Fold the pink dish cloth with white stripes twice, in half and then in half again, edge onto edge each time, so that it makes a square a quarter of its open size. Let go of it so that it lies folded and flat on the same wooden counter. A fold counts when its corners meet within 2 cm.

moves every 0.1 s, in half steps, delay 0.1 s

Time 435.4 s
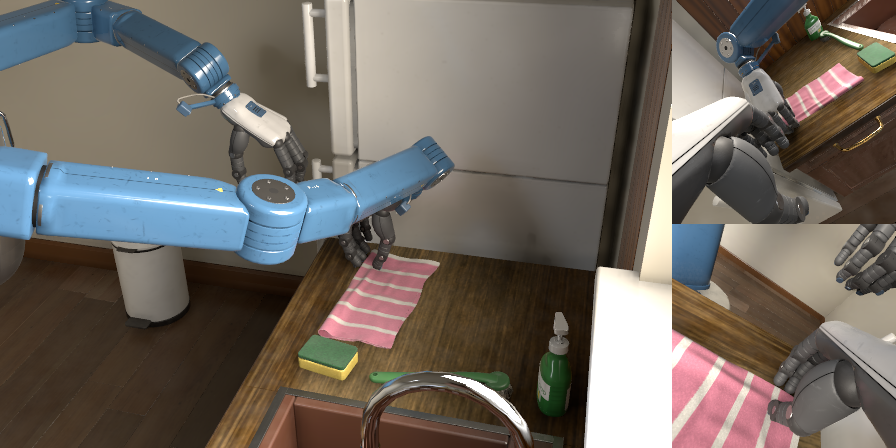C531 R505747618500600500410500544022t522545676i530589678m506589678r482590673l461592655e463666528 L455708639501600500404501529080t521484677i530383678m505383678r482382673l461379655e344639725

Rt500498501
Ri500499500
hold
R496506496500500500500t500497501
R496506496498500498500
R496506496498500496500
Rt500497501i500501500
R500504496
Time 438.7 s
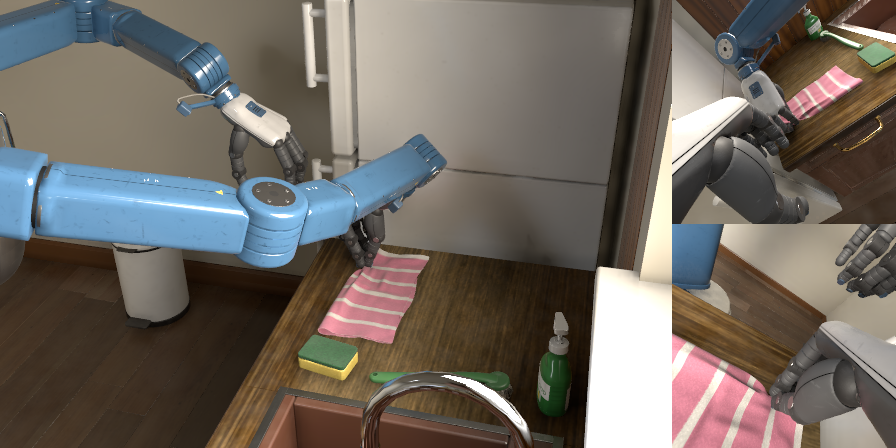C531 R503747619502600499410502544000t520556677i530568677m505571677r482570673l461573655e463666526 L455708639501600500404501529080t521484677i530383678m505383678r482382673l461379655e344639725

hold
R496500498
R494496499i499494498m501497499
R492492499
R490490497
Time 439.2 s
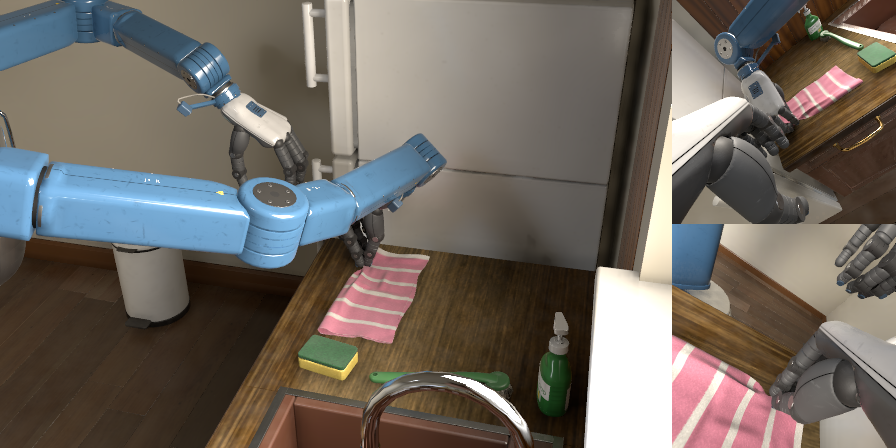C531 R502746619501600499410502544000t519557677i530569678m506572678r482570673l461573655e464666525 L455708639501600500404501529080t521484677i530383678m505383678r482382673l461379655e344639725

R485490495
R485492495
R485494495
hold
hold
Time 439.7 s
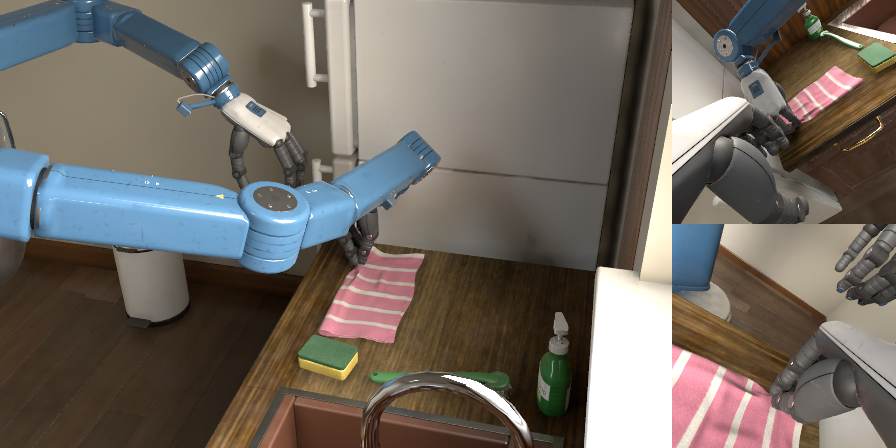C531 R499745619502600499410502544000t519558677i530570678m506572678r482570673l461573655e464666522 L455708639501600500404501529080t521484677i530383678m505383678r482382673l461379655e344639725

R498498498
hold
hold
R496496498t503512496i499495498m500498499r500501500l500501500
R492496501t502507497i500499499m500499499r500502500l500503500
R490498501t502501499i500505500m500503500r500506500l500505500
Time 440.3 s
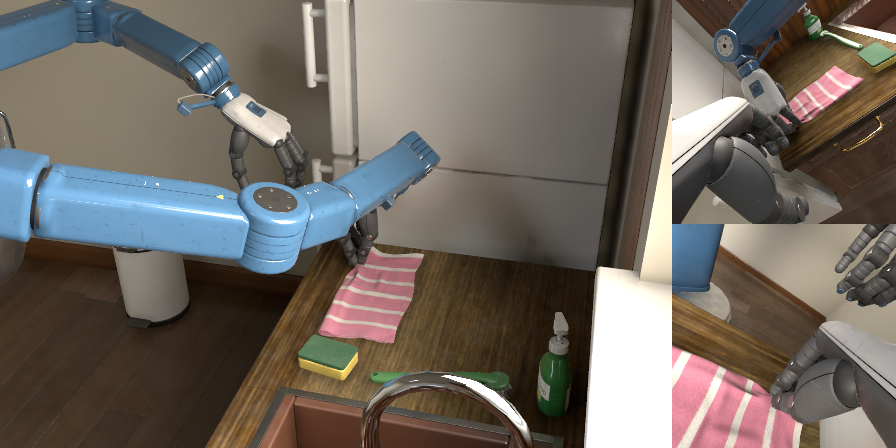C531 R499745619501600499410502544000t519557677i530569678m506572678r482571673l461574655e464667522 L455708639501600500404501529080t521484677i530383678m505383678r482382673l461379655e344639725

R490498501t502499500i500507501m500504501l501505500
R490496501t503501500i500505501m500505501r500504500l500504500
R490496503t503498500i500508500m500506500r500505500l500506500
R494494501t502495499i500508499m500508499r500508500l500508500
R496488500502504500500t501494500i500506499m500506500l500506500
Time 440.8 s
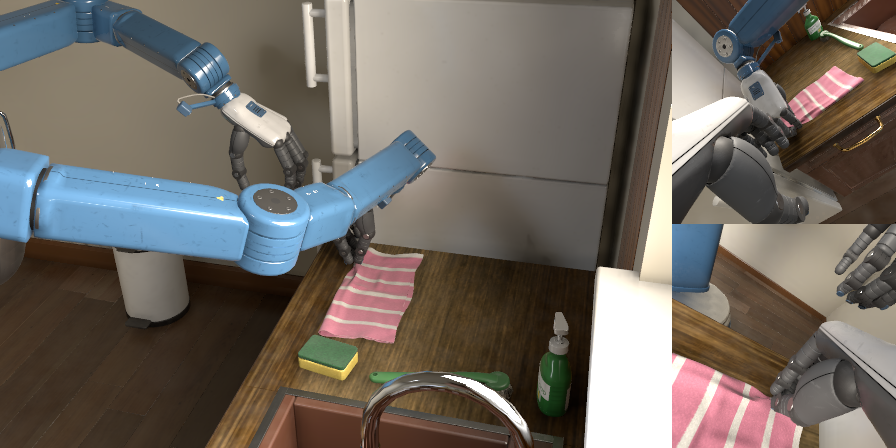C531 R497744619501600499410502544003t521553677i529575678m506580678r482580673l461584655e464667521 L455708639501600500404501529080t521484677i530383678m505383678r482382673l461379655e344639725

R498478498502508500500t500501500m500499500r500499500l500499500
R498470498502514502500t501500500i501505501m500499500r500499500l500499500
R498468498502518502500t500497500i501507501m500503500r500503500l500503500
R500472498502520502500l500505500
R502476498502526502500t500498500i500502500m500502500r500502500l500502500e504492479
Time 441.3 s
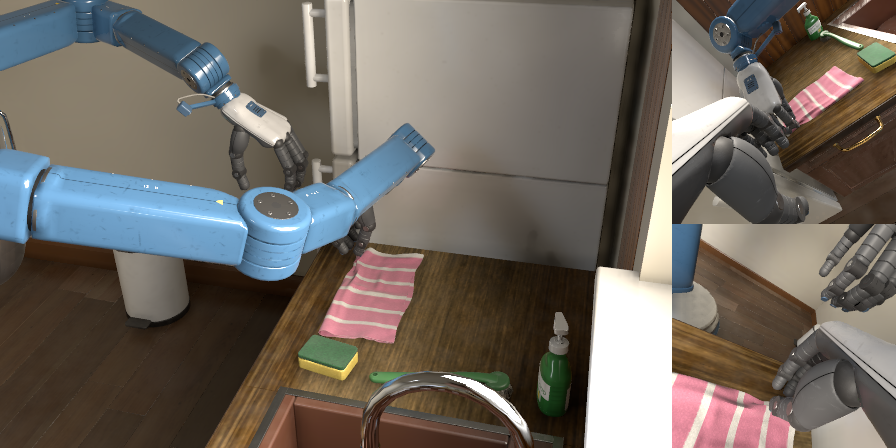C531 R497738620501600500417501556014t521549677i530584678m506584678r482585673l461588655e465665515 L455708639501600500404501529080t521484677i530383678m505383678r482382673l461379655e344639725

R504480500502532502500
R508482499502534502500t500497500i500503500m500503500r500503500l500502500
R510484501502534500500t500497500m500503500r500503500
R514486501500534500500t500497500m500503500r500503500l500503500
R516486500500536500500t500499500
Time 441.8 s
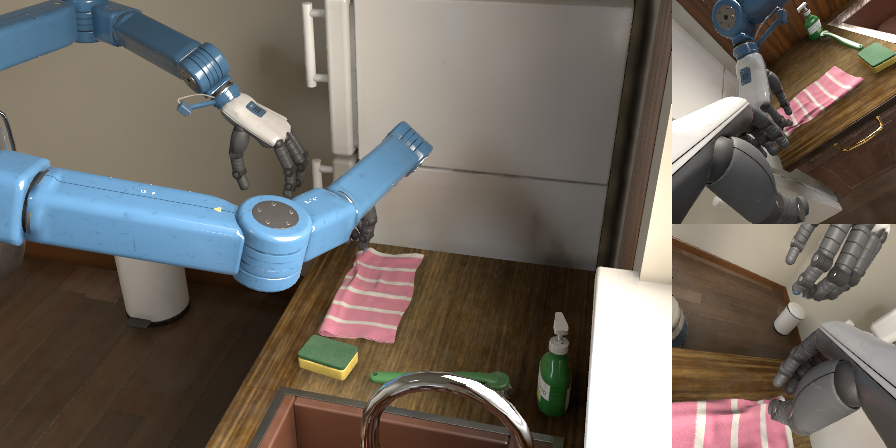C531 R500734620500600500438500579020t521546677i530587678m506587678r482588673l461591655e466664505 L455708639501600500404501529080t521484677i530383678m505383678r482382673l461379655e344639725

R516488502502536500500t500497500i500503500m500503500r500503500l500503500
R516488502502534500500t500499500i500502500m500501500r500501500l500501500e500494482
R516490502502534500500t500497500i500503500m500503500r500503500l500503500e500492482
R516488502502534498500t501496500i500504500m500504500r500504500l500504500e500494482
R514490503502534498500e500494484
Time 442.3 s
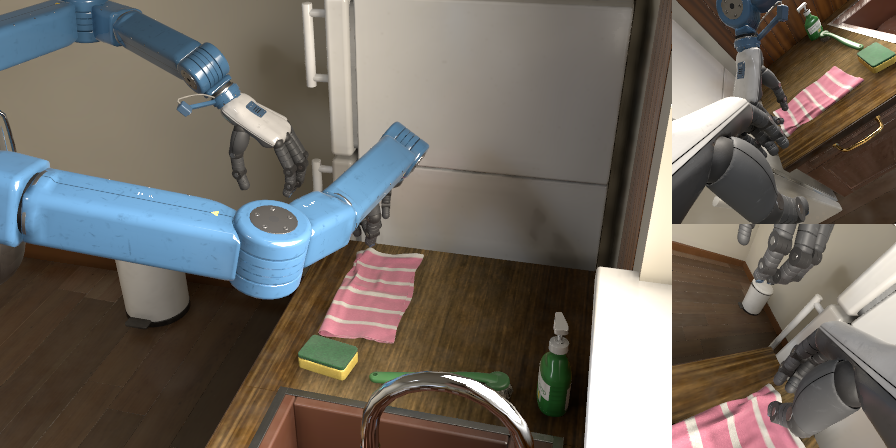C531 R505732621499600499467500595028t521542677i530591678m506591678r482592673l461595655e466662498 L455708639501600500404501529080t521484677i530383678m505383678r482382673l461379655e344639725

R516488502502536498500t501500500i499500500m500499500r501500500l500500499
R514490503502536500500t500499500i500501500m500501500r500501500l500501500
R514492501502536500500
R514492503502536498500
R514492503502534498500i500500499
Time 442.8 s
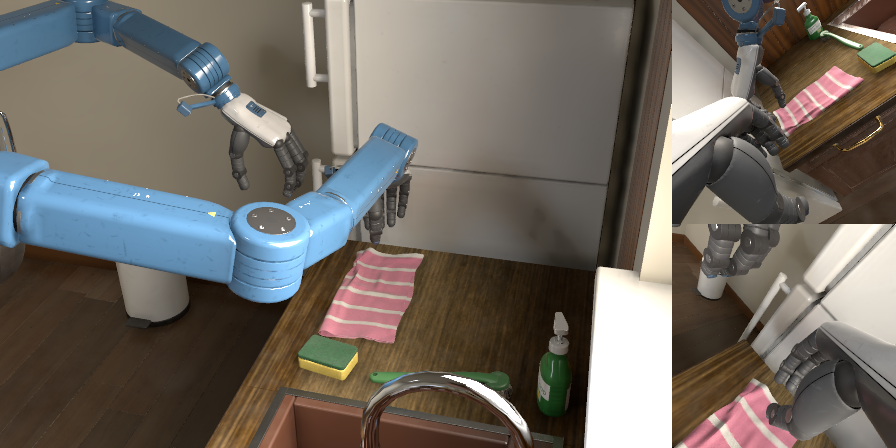C531 R509730622499600500498500600032t521540677i530593678m506593678r482594673l461597655e466659493 L455708639501600500404501529080t521484677i530383678m505383678r482382673l461379655e344639725

R514492503500534498500t500499500i500501500m500501500r500501500l500501500
R514492503500534498500i500501500e505484506
R508494503500526498500e503488506
R504496502502516498500e503496508
R502498500502508500500
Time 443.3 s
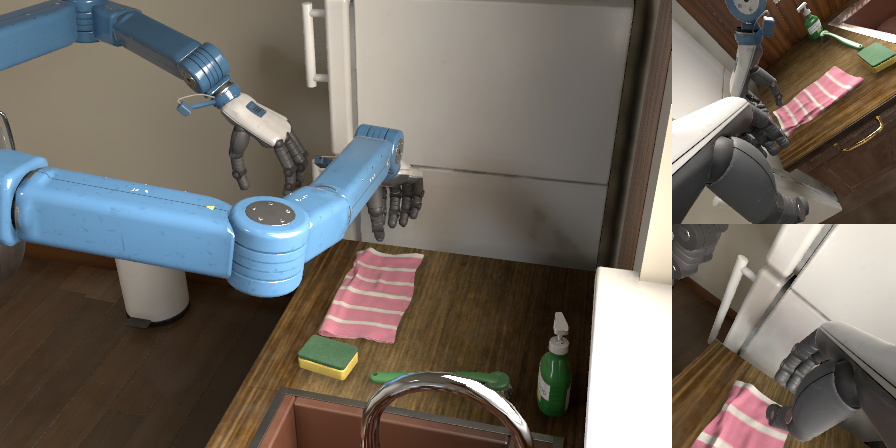C531 R514729623500600500528500596034t521539677i530594678m506594678r482595673l461598655e466655491 L455708639501600500404501529080t521484677i530383678m505383678r482382673l461379655e344639725

R500496500500504500500
hold
hold
hold
R498506500
R500520502
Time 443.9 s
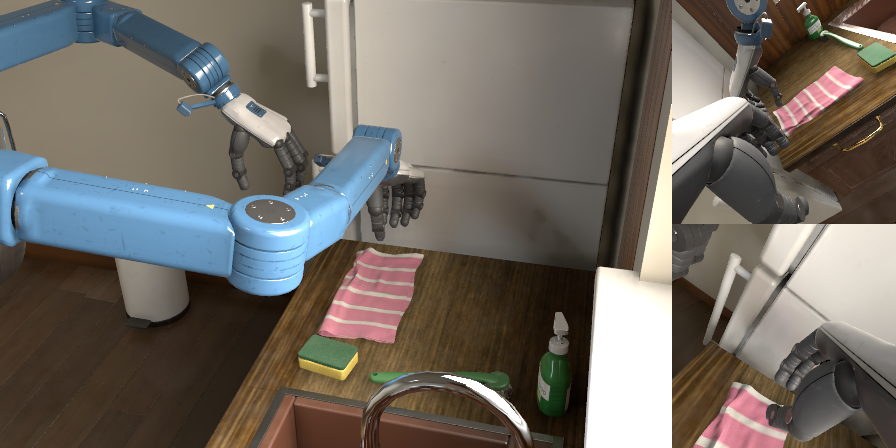C531 R514729623500600501529500596034t521539677i530594678m506594678r482595673l461598655e466655491 L455708639501600500404501529080t521484677i530383678m505383678r482382673l461379655e344639725

R500536504498500498500
R501546506
R500552504
R500556502498500500500
R500548500
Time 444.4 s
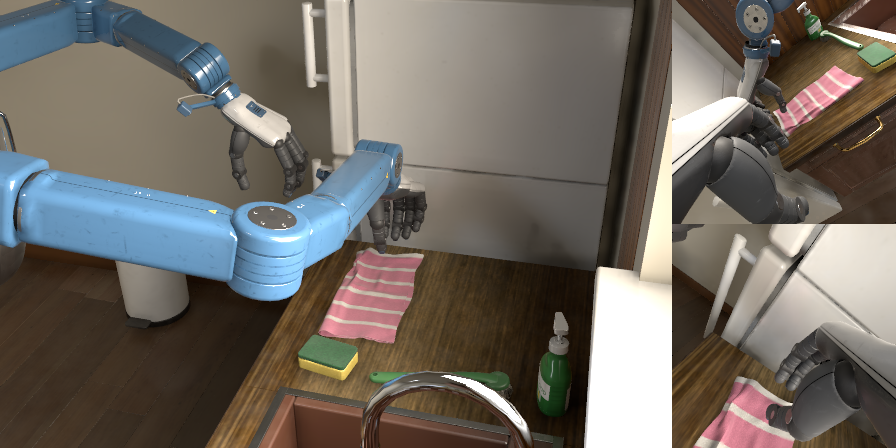C531 R515741624500600499529501596034t521539677i530594678m506594678r482595673l461598655e466661495 L455708639501600500404501529080t521484677i530383678m505383678r482382673l461379655e344639725

R496538500
R498526498
R498514498
hold
R498510496
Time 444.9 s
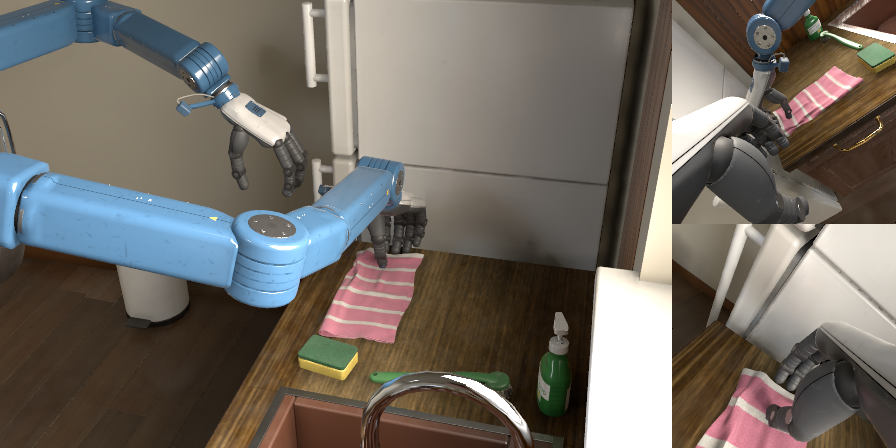C531 R515747624500600499529501596035t521538677i530594678m506594678r482595673l461598655e465664496 L454708639501600500404501529080t521484677i530383678m505383678r482382673l461379655e344639725

hold
R498508496i499500500
Rt500501500
hold
R496506498
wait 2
